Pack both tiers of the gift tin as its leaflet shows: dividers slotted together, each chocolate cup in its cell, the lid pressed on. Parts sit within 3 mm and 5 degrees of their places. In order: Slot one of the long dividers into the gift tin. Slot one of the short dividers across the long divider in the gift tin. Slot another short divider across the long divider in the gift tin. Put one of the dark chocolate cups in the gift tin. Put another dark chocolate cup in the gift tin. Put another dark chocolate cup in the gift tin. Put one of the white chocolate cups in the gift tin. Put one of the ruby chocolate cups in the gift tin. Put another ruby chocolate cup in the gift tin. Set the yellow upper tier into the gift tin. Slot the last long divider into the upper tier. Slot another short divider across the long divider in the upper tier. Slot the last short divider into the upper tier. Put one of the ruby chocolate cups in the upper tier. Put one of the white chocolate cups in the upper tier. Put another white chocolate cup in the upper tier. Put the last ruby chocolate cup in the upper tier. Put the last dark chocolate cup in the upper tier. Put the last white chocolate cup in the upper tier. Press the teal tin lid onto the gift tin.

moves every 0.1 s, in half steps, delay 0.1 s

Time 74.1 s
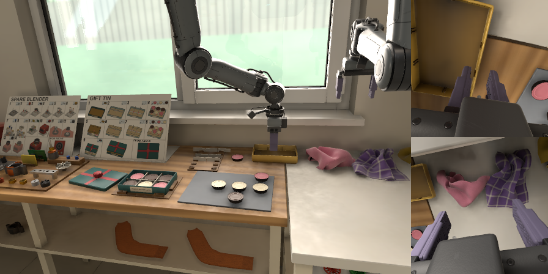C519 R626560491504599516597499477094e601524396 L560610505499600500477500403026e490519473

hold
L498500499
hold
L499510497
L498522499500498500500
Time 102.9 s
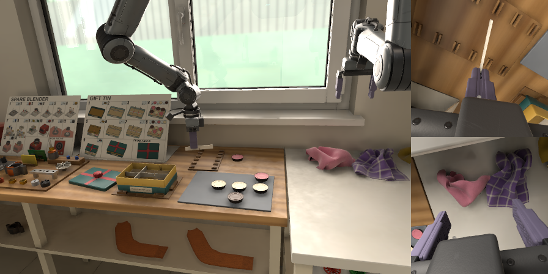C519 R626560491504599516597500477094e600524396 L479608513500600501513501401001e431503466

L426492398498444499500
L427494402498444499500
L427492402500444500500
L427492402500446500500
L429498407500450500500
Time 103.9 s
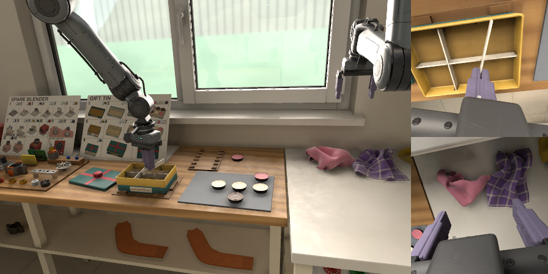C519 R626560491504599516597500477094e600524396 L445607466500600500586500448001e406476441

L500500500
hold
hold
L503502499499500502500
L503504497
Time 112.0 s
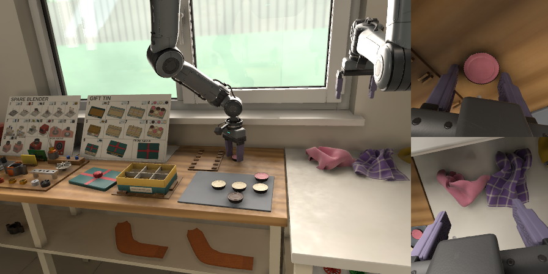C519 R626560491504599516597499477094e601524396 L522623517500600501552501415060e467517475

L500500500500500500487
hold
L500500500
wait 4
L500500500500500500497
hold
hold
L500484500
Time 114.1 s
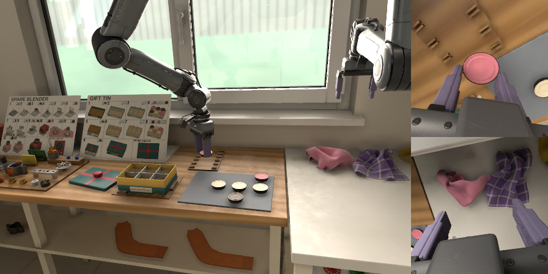C519 R626560491504599516597500477094e600524396 L487608496500600501552501415050e430505458

L396492431
L397492433
L405494441
L432502456
L462510472
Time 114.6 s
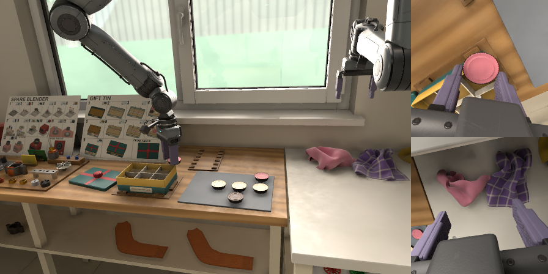C519 R626560491504599516597500477094e600524396 L459606478500600501552501415050e411484450

L484508487
hold
L500500500
hold
hold
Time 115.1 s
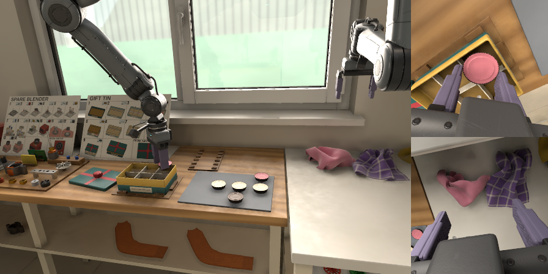C519 R626560491504599516597499477094e600524396 L454607475500600501552501415050e409481449

hold
L495510496
L494518493
L496522494
L501520498
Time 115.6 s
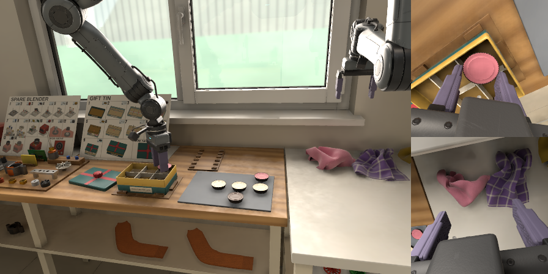C519 R626560491504599516597499477094e600524396 L453610473500600501552501415050e409482449

L502512501
hold
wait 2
L500500500500500500504
hold
hold
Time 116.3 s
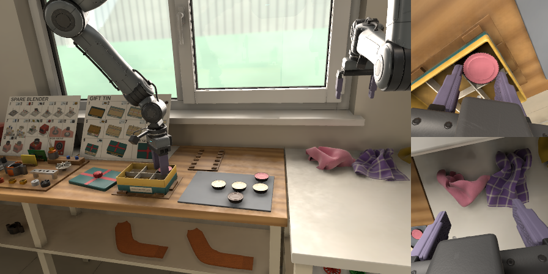C519 R626560491504599516597499477094e600524396 L453612474500600501552501415050e410484448

hold
L500498500
L498488499
L503476497500500500506
L524476494
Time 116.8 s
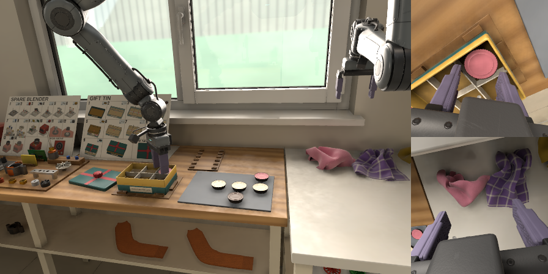C519 R626560491504599516597499477094e600524396 L453610473500600501552501415060e410483448

L551482490
L583494481
L606502471
L620504468
L621502471
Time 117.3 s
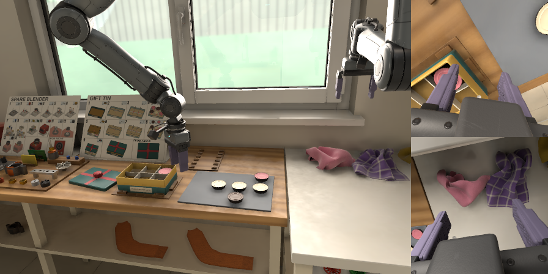C519 R626560491504599516597499477094e601524396 L473608468500600501552501415060e413489446

L622502473
L622504473e566566490
L620504474e571562496
L617502475e574558497
L619502472e580554499
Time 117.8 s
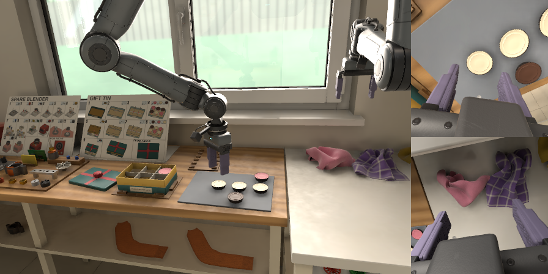C519 R626560491504599516597499477094e601524396 L507609461500600501552501415060e431507442

L621504472e586550506
L617510475e589546514
L602518480e587536515
L566524485e562522512
L532526491e535512510
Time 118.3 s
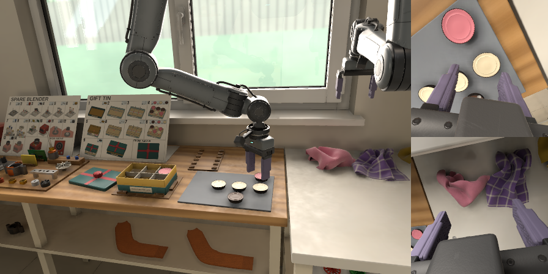C519 R626560491504599516597499477094e601524396 L537612454500600501552501415060e454520444

L508518497e515506506
Le504502501
L500500500
hold
L500502500
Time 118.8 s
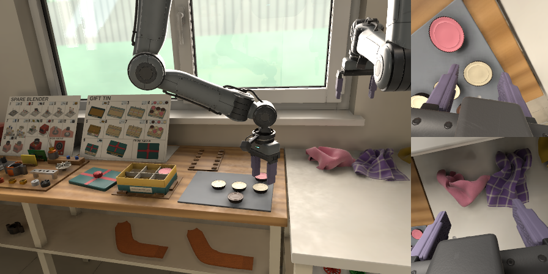C519 R626560491504599516597499477094e601524396 L539615453500600501552501415060e459522445

L500514500
L500526500
L500532500
L500528500
L498516499
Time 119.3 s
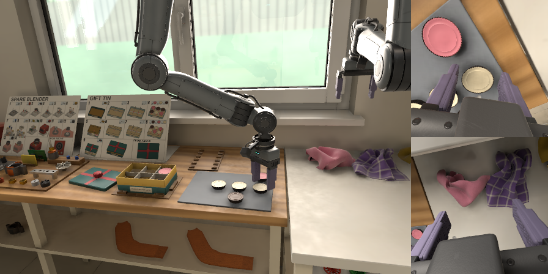C519 R626560491504599516597499477094e601524396 L539621453500600501552501415060e461523446

L498506499
hold
L502500501500500500487
hold
hold
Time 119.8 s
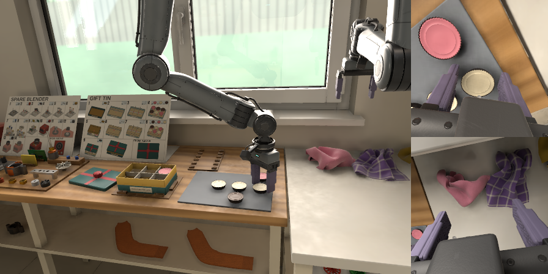C519 R626560491504599516597499477094e601524396 L539622453500600501552501415060e462523446

hold
hold
hold
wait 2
L498482499
L498464499
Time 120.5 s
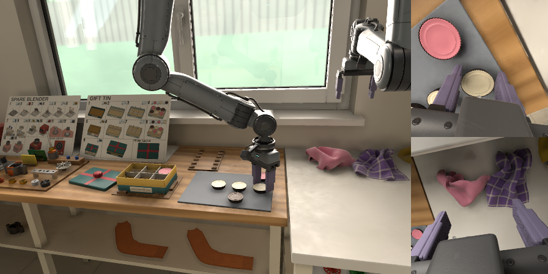C519 R626560491504599516597499477094e601524396 L539622453500600501552501415050e462523446

L491452501
L481446503
L451460509
L418482513
L391492515
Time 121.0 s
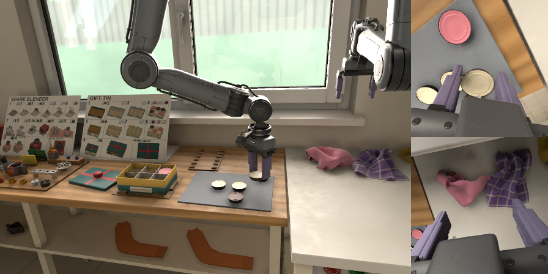C519 R626560491504599516597499477094e600524396 L534610454500600501552501415050e452520443

L378492514e408448494
L371496516e409440503
L369500517e413436507
L372500514e421432510
L377496512
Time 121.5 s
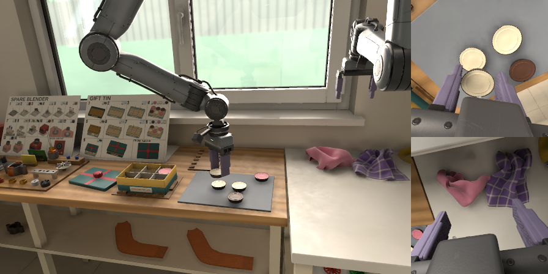C519 R626560491504599516597500477094e600524396 L501609459500600501552501415050e428505442

L377494516
L376492520
L373490521
L373490521
L371490522
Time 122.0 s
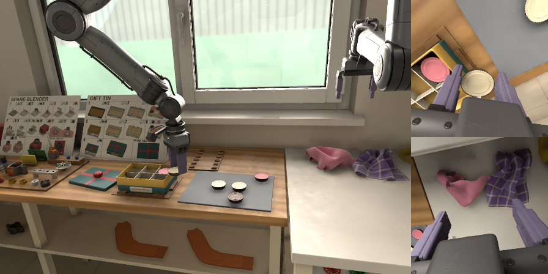C519 R626560491504599516597500477094e600524396 L470607462500600501552501415050e411484447

L369492521
L373492521
L387494520
L424506513
L462518504
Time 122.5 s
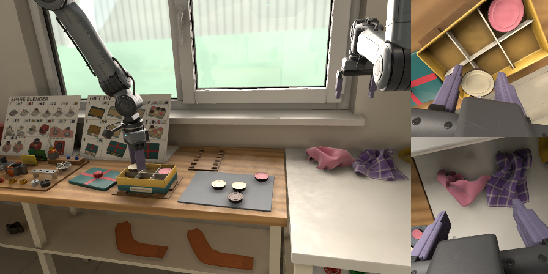C519 R626560491504599516597500477094e600524396 L432604469500600501552501415050e403466453

L487516499
hold
hold
hold
L503512499
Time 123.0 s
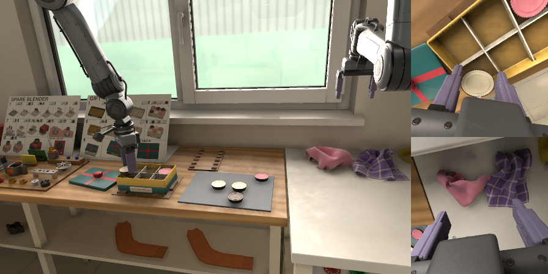C519 R626560491504599516597499477094e600524396 L427607470500600501552501415050e403467453

L504522500
L505524498
L501520498
L500512500
hold
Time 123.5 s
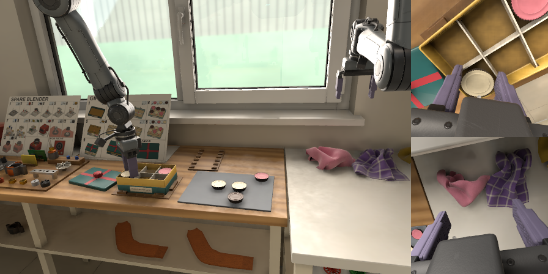C519 R626560491504599516597499477094e601524396 L428612469500600501552501415050e405472451

hold
hold
hold
L500500500500500500504
hold
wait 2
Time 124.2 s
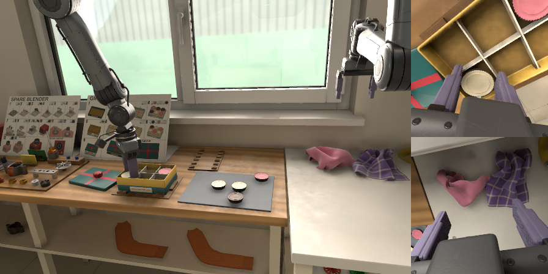C519 R626560491504599516597499477094e600524396 L428612470500600501552501415054e405473451

L500498500
L500486500
L504474500500498500506
L525476497500494500500
L555484492498486499500
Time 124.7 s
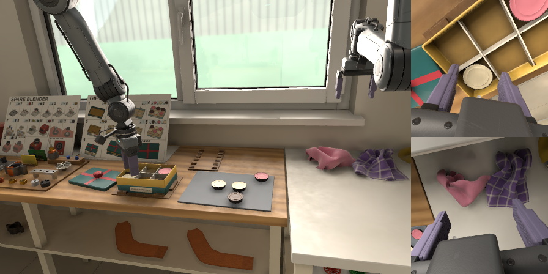C519 R626560491504599516597500477094e600524396 L429609470500600501553501415060e404470452

L587494487498476499500
L608500487500468500500
L620504485500464500500
L622506486500462500500
L626506485500462500500
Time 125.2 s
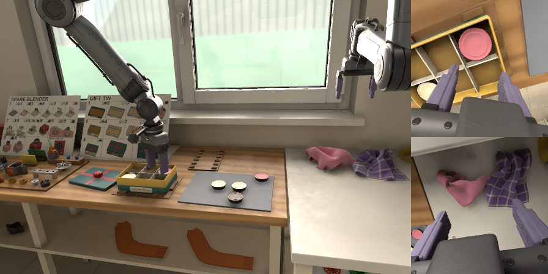C519 R626560491504599516597499477094e601524396 L455608466500600500574500433060e407478448

L632508488500464500500
L628506491500464500500e558580473
L620504490500464500500
L611510490500466500500
L602518491500468500500
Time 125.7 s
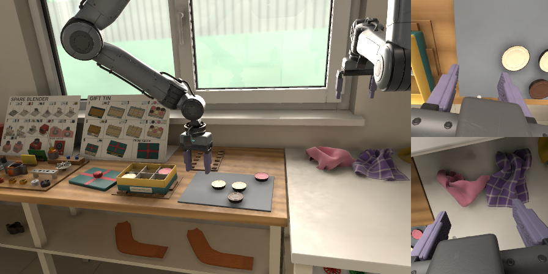C519 R626560491504599516597499477094e601524396 L490609462500600500593500462060e421499440

L571524494500478500500
L533526498500488500500
L506516500
hold
L501500498
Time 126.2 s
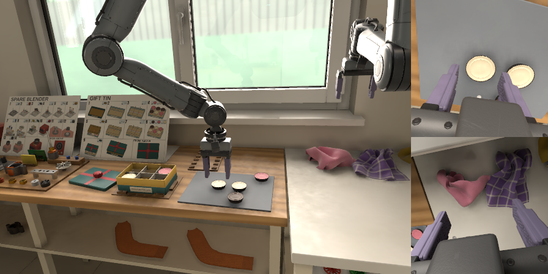C519 R626560491504599516597499477094e601524396 L503615461499600500597501477060e434510436

hold
L500502500
L503512499
L505524498
L503530499
L500530500
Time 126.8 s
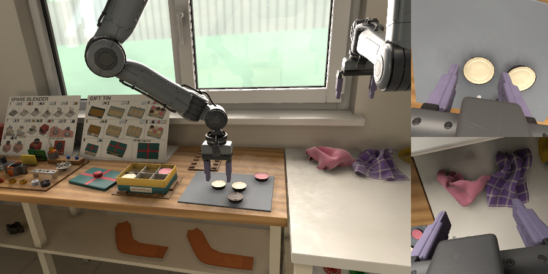C519 R626560491504599516597499477094e601524396 L503618461500600500597500476060e435511436

L500518500
hold
hold
L500500500500500500487
hold
L500500500
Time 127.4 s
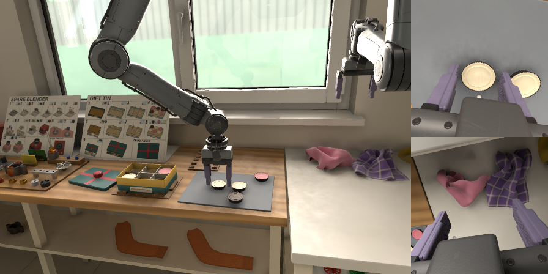C519 R626560491504599516597499477094e601524396 L504622461500600500597500476060e437512437

hold
hold
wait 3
L500484500
L497466501
L477448508e465474497
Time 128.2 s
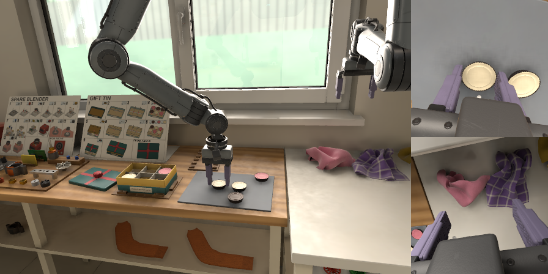C519 R626560491504599516597499477094e601524396 L503621461500600500597500476050e436512437

L450436517
L413448524
L388470527
L380484532
L380490536e442434527
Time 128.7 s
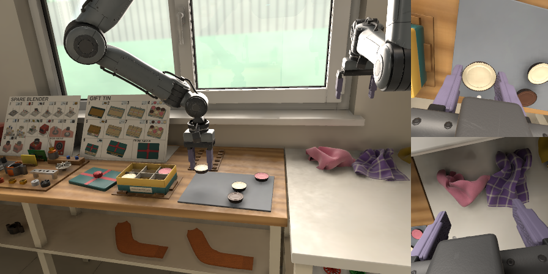C519 R626560491504599516597500477094e600524396 L486607465500600500597500476050e422500436

L377490539e446430532
L374490541e453430531
L383494535e463438528
L398500529
L432510518
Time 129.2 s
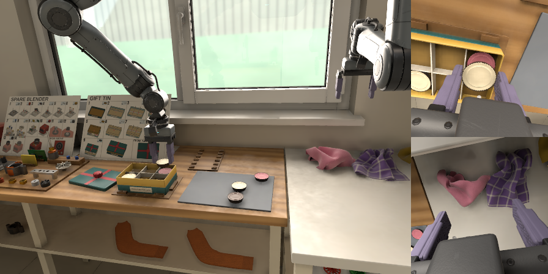C519 R626560491504599516597500477094e600524396 L453605476500600500597500476050e409481444

L464518509
L488514502
hold
hold
L500500500
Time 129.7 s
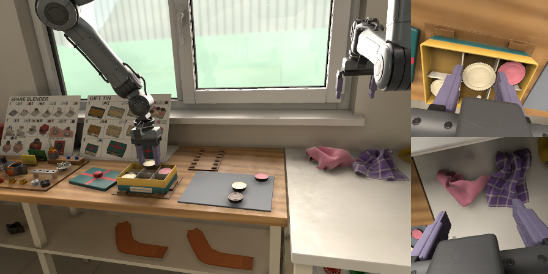C519 R626560491504599516597499477094e600524396 L443607479500600500597500476050e408479445

L500502500
L499512502
L499524502
L502526501
L500520500
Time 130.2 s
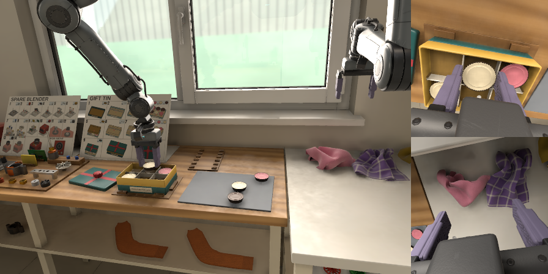C519 R626560491504599516597499477094e600524396 L443610479500600500597500476050e409482444

L499510497
L501504498
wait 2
L501500498
L499500497500500500504
L499500497
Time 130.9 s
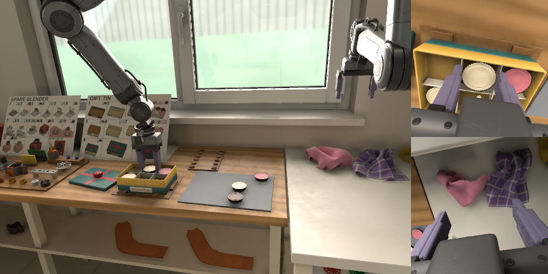C519 R626560491504599516597499477094e600524396 L443613479500600500597500476050e410484444

hold
hold
hold
hold
L502498501
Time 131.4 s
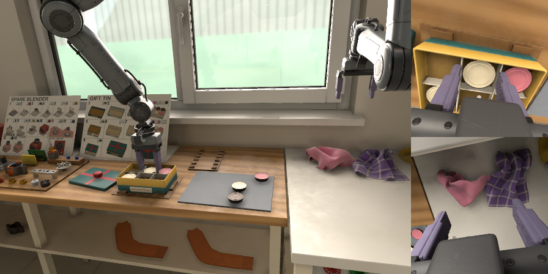C519 R626560491504599516597499477094e600524396 L442613478500600500597500476054e410484444

L502484501
L505472498500500500506
L532474495
L566482496
L604490494
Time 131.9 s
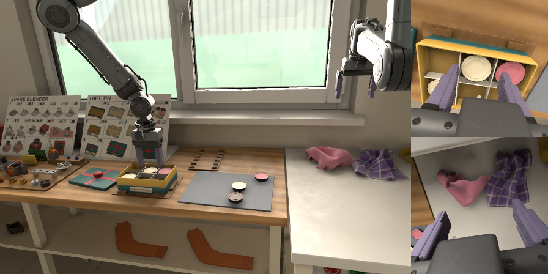C519 R625560491504599516597500477094e600524396 L445608478499600500597501476060e408481444

L625494494
L637498490
L637502490
L636504489
L636506489500498500500
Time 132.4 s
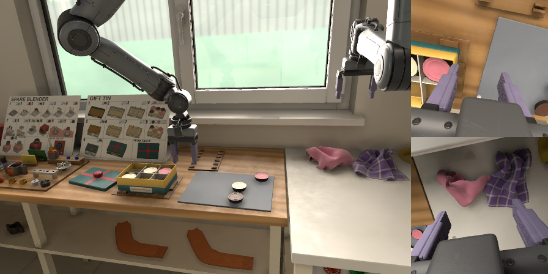C519 R626560491504599516597499477094e601524396 L475606476500600500597500476060e420498440

L634510488
L631510490e584560510
L630506491e586552517
L630502493e590546518
L628508491
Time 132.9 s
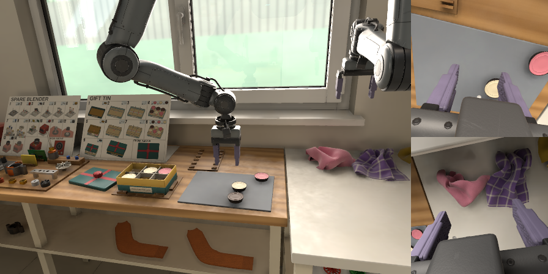C519 R626560491504599516597499477094e601524396 L515609473499600500597501477060e444516441

L617518493
L581526496
L541528499
L513518499
hold
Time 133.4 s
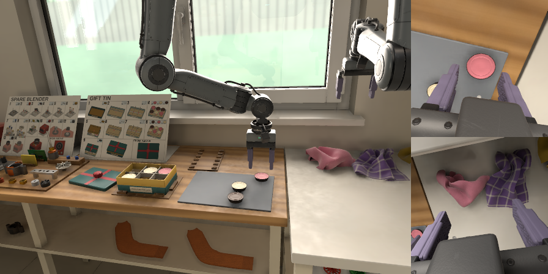C519 R626560491504599516597499477094e601524396 L541614471499600500597501477060e464523447

hold
hold
L498512499
L499526497
L499532497
